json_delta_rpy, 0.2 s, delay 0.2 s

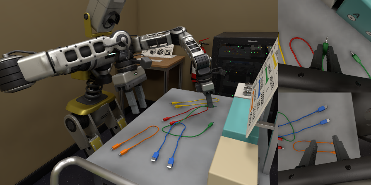R 414 -262 1027, 29 0 -96, 0 -100 0, 36. L 559 132 905, 25 11 -96, 40 -91 1, 11. Base. Camera 701 -727 1292, -49 79 -37, 86 51 -3

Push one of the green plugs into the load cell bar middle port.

{"left": {"position": {"x": 6.0, "y": 20.5, "z": -0.1}, "rotation": {"roll": 0.0, "pitch": 0.0, "yaw": -6.2}, "grip": 0.00}}
